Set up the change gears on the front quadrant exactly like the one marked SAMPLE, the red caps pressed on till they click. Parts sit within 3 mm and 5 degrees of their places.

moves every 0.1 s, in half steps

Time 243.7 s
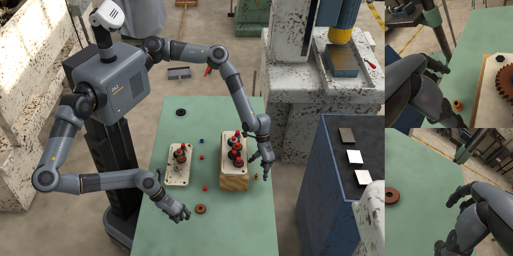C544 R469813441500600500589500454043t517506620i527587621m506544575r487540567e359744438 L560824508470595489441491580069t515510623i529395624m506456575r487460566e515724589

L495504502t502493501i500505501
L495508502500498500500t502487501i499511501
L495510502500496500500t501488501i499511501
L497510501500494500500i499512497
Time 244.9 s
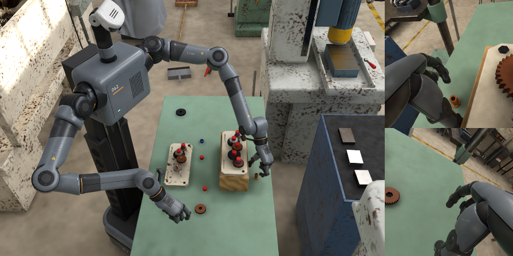C544 R469813441500600500589500454043t517506620i527587621m506544575r487540567e359744438 L559830509470595487436490576038t516496625i526428608m506456574r487460566e515725587

L499518502500494500500t503458492i499520490m500500497
L500528500500494500500t503471486i499516493m500500497r500500497
L500534500t499522493i500492506m500500503r500500503
L500534500t498526494i500492509
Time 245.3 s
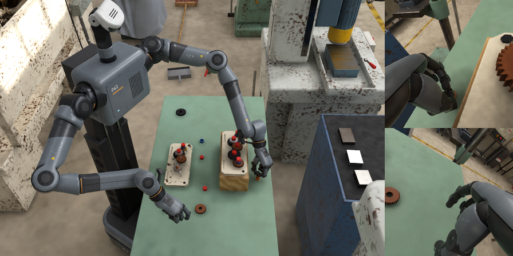C544 R468813441500600500589500454043t517506620i527587621m506544575r487540567e359744438 L559835509471595486433490574000t519461614i525446602m506456571r487460563e514728585

L502522501t498526503i501491506m500500502r500500502
L497516503t499508502m500500498r500500499
Lt500501502i500495503m500500497r500500497
Lt500497500i500497503m500500497
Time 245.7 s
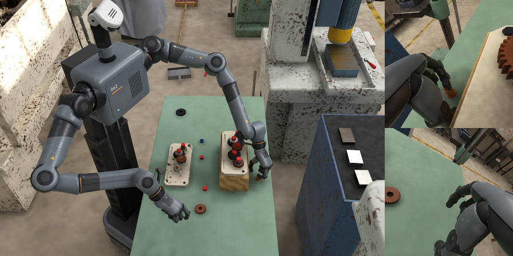C544 R468812441500600500589500454043t517506620i527587621m506544575r487540567e359744438 L559836509472595485433492574020t517486617i525442604m506456572r487460565e514731585

Lt500496499i500497503
Lt500496499i500497503r500499499
Li500497503m500500499r500499499
Lt500497500m500500499
Lt500497500i500498503m500500499r500500499
L497512503t500497500m500500499r500500499
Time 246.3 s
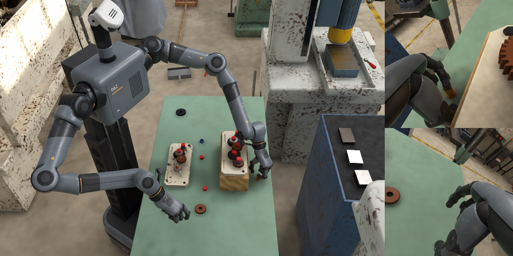C544 R468812441500600500589500454043t517506620i527587621m506544575r487540567e359744438 L559837508472595485433492574014t517480616i525443603m506456570r487459562e514731585

L497500503t500497500i500499503m500500499r500500499
L496484505t500497499i500499502m500500499r500500499
L497464501t500497499i500501500m500500499r500500499e510450498
L500446500t501497499i500502499m500500499e511440500
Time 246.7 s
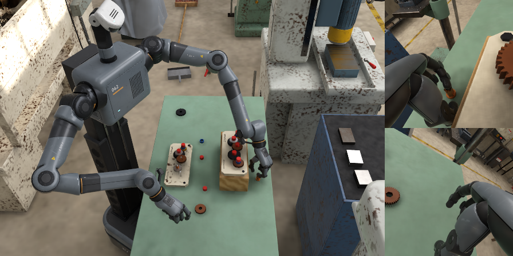C544 R469813441500600500589500454043t517506620i527587621m506544575r487540567e359744437 L559833509471595486433491574011t517476615i525442605m506456569r487459561e515725585

L498450499t499511501i500495504m500500505r500501505
L497466501t500499493i501490504m500500506
L497484501t500499494r500501505
Lt500495494r500500502
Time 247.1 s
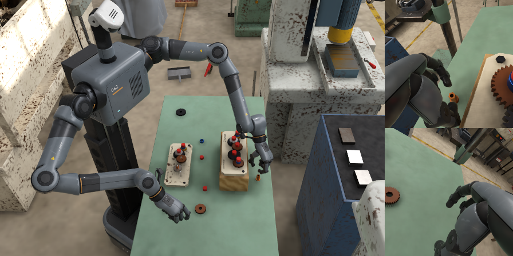C544 R468812441500600500589500454043t517506620i527587621m506544575r487540567e359744437 L558825509471595486433491574015t517477610i526435609m506456574r487460566e516718586

L502500501t500498497m500500501
Li500499500
L500500500
L502510494500504500500
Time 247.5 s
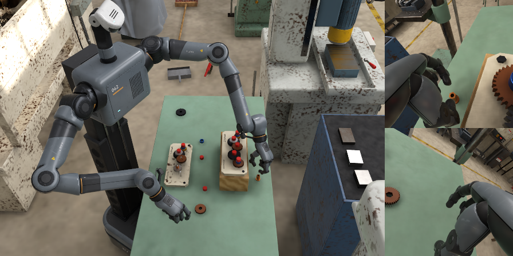C544 R468813441500600500589500454043t517506620i527587621m506544575r487540567e359744437 L559825509471595486433490574014t518475608i526432609m506456575r487460567e516718586

L507524488500510500500
L511540489500514500500
L513550490500514500500
L507548494500508500500
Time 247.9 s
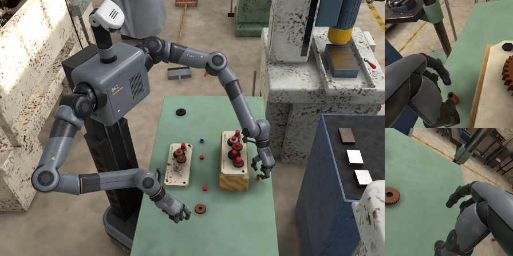C544 R469812441500600500589500454043t517506620i527587621m506544575r487540567e359744437 L561833507470595489440490579014t518475607i526432609m506456575r487460567e513733585

L501536498
L500520500
hold
hold
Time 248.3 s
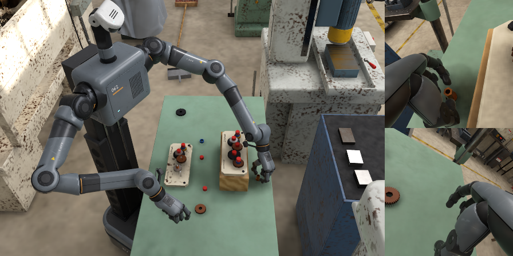C544 R468813441500600500589500454043t517506620i527587621m506544575r487540567e359744437 L561838506469595489441490580014t518475607i526432609m506456575r487460567e511739583

hold
hold
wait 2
L501498498
hold
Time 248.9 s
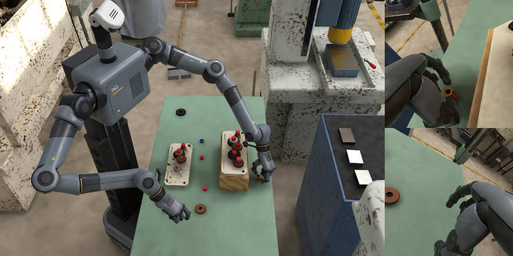C544 R468813441500600500589500454043t517506620i527587621m506544575r487540567e359744437 L561838506470595489441490580014t518475607i526432609m506456575r487460567e511739583

hold
hold
Lt500496500i500504500
L499502502t500495500i500505500
hold
